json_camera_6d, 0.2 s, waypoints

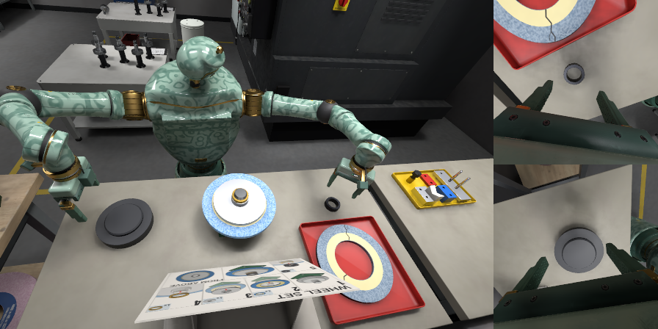R -452 99 625, -11 67 74, -16 -74 65, 110. L 352 91 809, -12 66 74, -87 -43 24, 84. Base. Camera 731, 10 -67 -74
{"right": {"position": [-0.452, 0.099, 0.625], "rotation": [-0.981, 0.048, -0.187, -0.160, -0.742, 0.651], "gripper": 0.110}, "left": {"position": [0.352, 0.091, 0.809], "rotation": [-0.474, 0.617, -0.628, -0.872, -0.428, 0.237], "gripper": 0.084}, "base": [0.000, 0.000, 0.000]}

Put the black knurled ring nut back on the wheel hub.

{"right": {"position": [-0.453, 0.100, 0.625], "rotation": [-0.981, 0.048, -0.187, -0.160, -0.742, 0.651], "gripper": 0.110}, "left": {"position": [0.351, 0.102, 0.821], "rotation": [-0.458, 0.627, -0.630, -0.881, -0.412, 0.231], "gripper": 0.084}, "base": [0.000, 0.000, 0.000]}
